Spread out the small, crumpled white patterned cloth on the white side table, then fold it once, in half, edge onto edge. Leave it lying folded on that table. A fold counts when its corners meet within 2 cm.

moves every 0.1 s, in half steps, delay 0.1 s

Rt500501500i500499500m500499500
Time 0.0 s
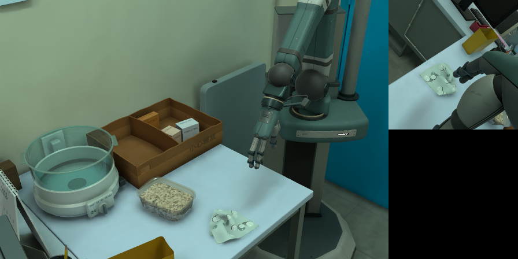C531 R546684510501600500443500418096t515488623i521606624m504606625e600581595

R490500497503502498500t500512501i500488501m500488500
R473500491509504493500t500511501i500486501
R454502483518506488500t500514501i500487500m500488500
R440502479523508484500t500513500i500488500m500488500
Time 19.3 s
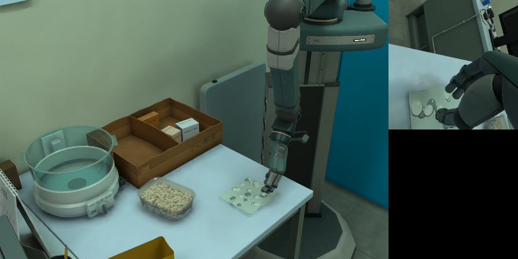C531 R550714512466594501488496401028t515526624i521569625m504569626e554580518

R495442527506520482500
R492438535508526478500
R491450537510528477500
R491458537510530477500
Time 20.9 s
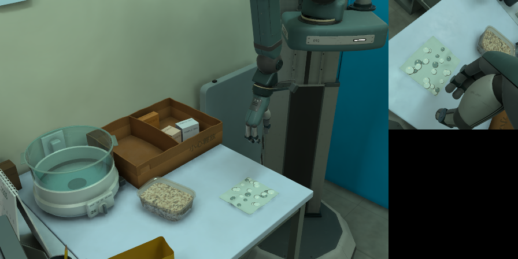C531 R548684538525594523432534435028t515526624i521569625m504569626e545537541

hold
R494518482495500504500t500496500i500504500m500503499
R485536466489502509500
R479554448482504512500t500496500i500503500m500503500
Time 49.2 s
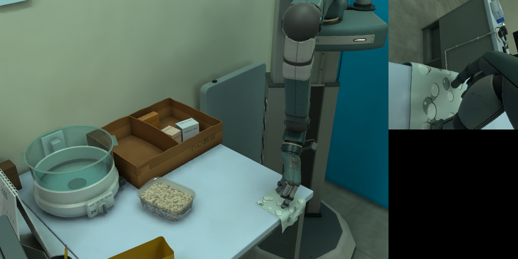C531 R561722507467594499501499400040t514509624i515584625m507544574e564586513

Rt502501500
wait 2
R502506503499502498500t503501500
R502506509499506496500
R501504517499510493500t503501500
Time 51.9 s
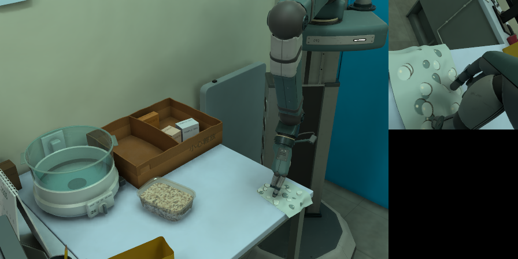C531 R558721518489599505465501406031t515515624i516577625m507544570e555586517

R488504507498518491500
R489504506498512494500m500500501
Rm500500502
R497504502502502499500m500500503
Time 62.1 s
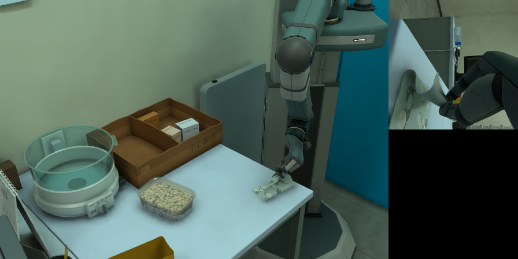C531 R560713520434567465521472406000t514534624i517548625m506546562e563610519

hold
hold
hold
hold
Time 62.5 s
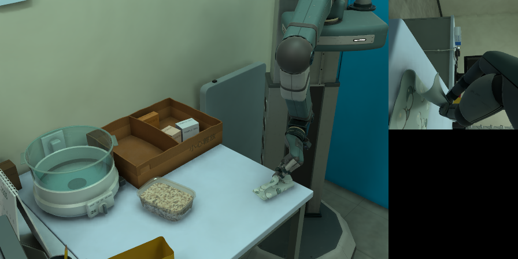C531 R560712521434567466521473406000t514534624i517548625m506545563e563610518

hold
hold
hold
hold
R497512505497502502500
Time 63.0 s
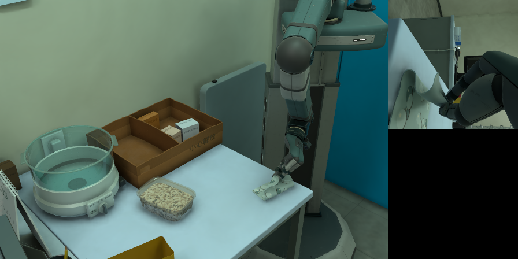C531 R560712521434567466521473406000t514534624i517548625m506545563e563610518

R495524509494504502500
R494530512492504503500
R496528511495504504500
R498518507497502502500
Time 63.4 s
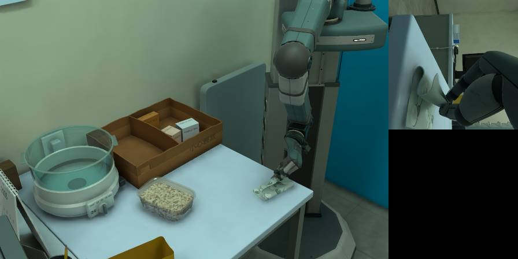C531 R559717522432564464520469407000t514534624i517548625m506545563e563618522

hold
hold
hold
hold
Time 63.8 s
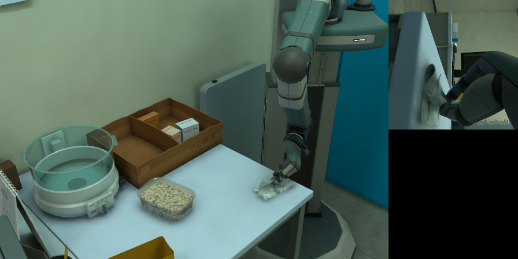C531 R559719523432564464519468407000t514534624i517548625m506545563e563619523

hold
hold
hold
hold
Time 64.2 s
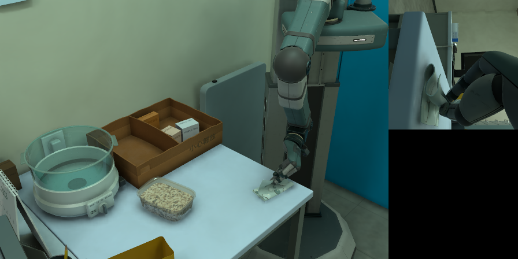C531 R559718523432564464519469407000t514534624i517548625m506545563e563619523

hold
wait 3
Rt503511497i502491496m500500502
Rt502503499i500505500m500499506
Rt501497500i498514501m500497509
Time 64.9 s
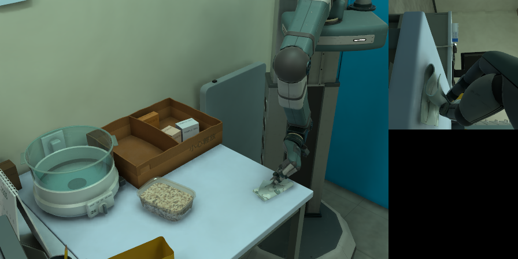C531 R559718523432564464519469407000t514534624i517549625m506545564e563619523

Rt501495500i497515500m500499508
Rm500500506
Ri499505500m500500502
Ri500501500m500501501
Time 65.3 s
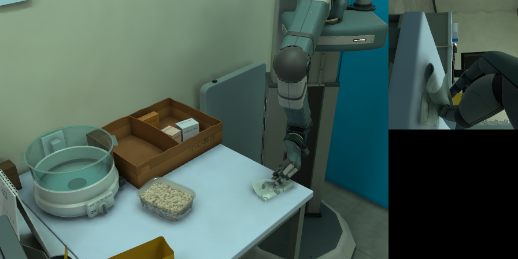C531 R559718523432564464519469407008t515530624i515563625m506543574e563619523

hold
hold
R500500503
R502498512503502498500
R505498522506504495500
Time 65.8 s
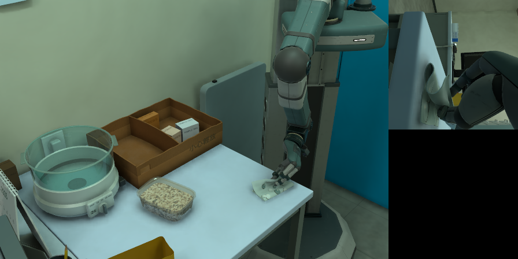C531 R559718523432564464519469407009t515530624i515564625m506544574e562619523

R505498526508504494500
R504498528506504495500
R504498528506504495500
R504500525506504495500
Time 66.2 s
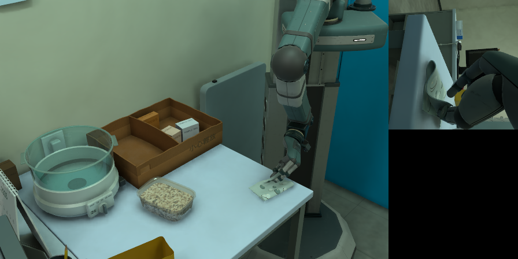C531 R560718529433568470515473405009t515530624i515564625m506544574e561618523

R502500516505502496500
hold
hold
hold
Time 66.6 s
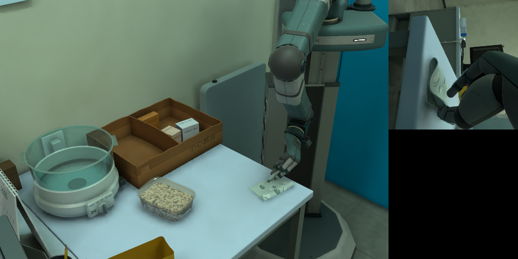C531 R560718532434570472513475404009t515530624i515564625m506544574e560618524

R497494505503504495500t500487500i500513500
R493490511507508492500t500475500i499525500
R490484510508510488500t500477500i500523500
R491480507512510486500i500514500
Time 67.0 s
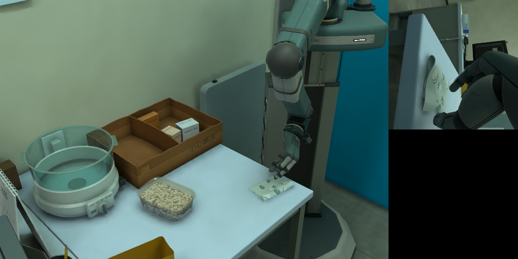C531 R559717534437574478508478403039t515510624i515585625m506544574e557614523

R492472503514510482500
R493466498515510478500
R495462494517510476500
R496460495519510475500
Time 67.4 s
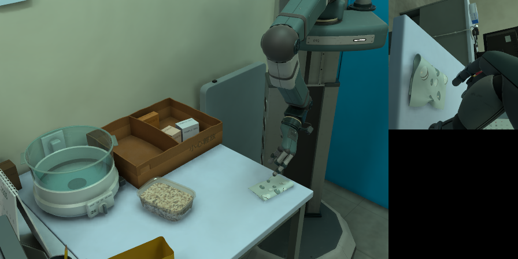C531 R558710534448585491499488401047t515504624i515589625m506544574e553598520

R498460497517514474500
R497460500514516473500
R497460502514520473500
R498462507514522473500
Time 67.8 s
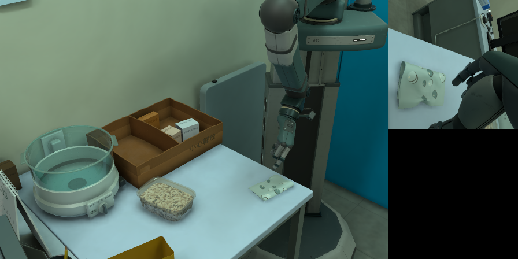C531 R558701535467594508485503401047t515504624i515589625m506544574e551577520

R500464510512524473500
R502466512510526474500
R500468513511528476500
R498468514511528476500
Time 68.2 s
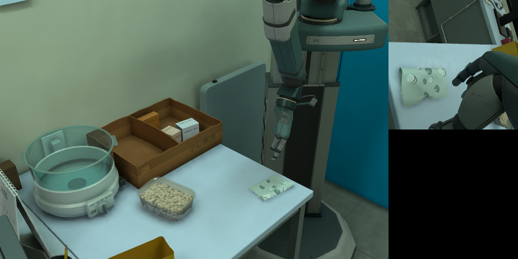C531 R559695537485597518470513406047t515504624i515589625m506544574e550560524

R500468513511530476500
R500468513511530476500
R499470511513530477500
R498470514514530479500
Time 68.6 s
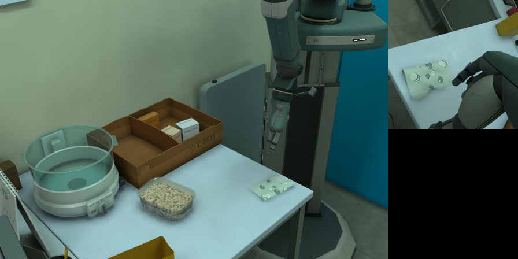C531 R560689540507596528454527416047t515504624i515589625m506544574e550546530

R498470514512530480500
R500472513511528481500
R500476510510522484500
R498482507508516488500
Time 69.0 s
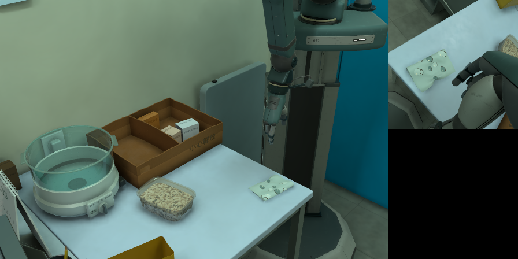C531 R561683543525591532443541429047t515504624i515589625m506544574e551536536

R498490504503510495500
hold
R500500500500500500500
hold
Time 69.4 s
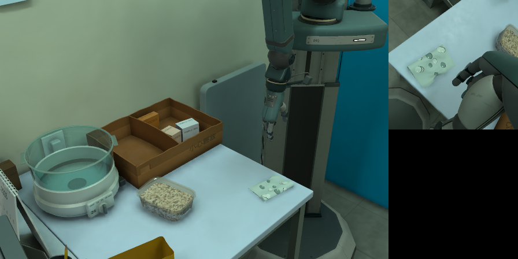C531 R561682543529590533441544432047t515504624i515589625m506544574e551535537

hold
hold
hold
hold
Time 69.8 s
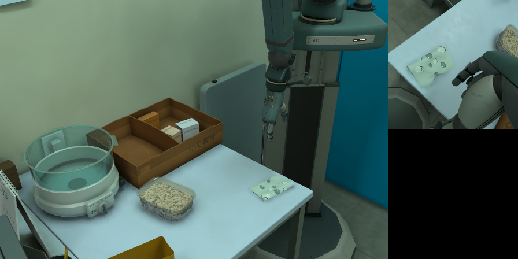C531 R561682543529590533441544432047t515504624i515589625m506544574e551535537

hold
hold
hold
hold
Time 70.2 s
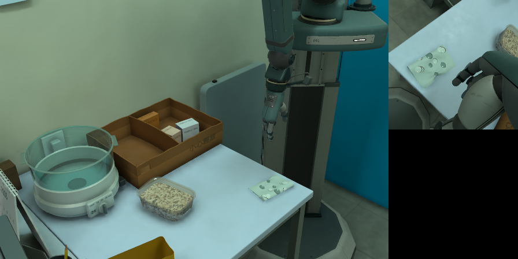C531 R561682543529590533441544432047t515504624i515589625m506544574e551535537

done
